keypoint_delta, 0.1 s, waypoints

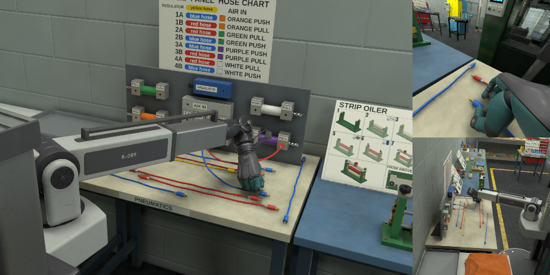R 216 701 1257, 42 91 -3, -18 5 -98, 6, tips 18 30 104, 18 65 105, 7 37 87, -8 31 78, -18 32 70. Base. Camera 719, 2 38 93, 100 -4 0

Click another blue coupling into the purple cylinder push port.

R500507500500500495502499506t499505499i500495499m500500500r500500500l500500499 B500500500
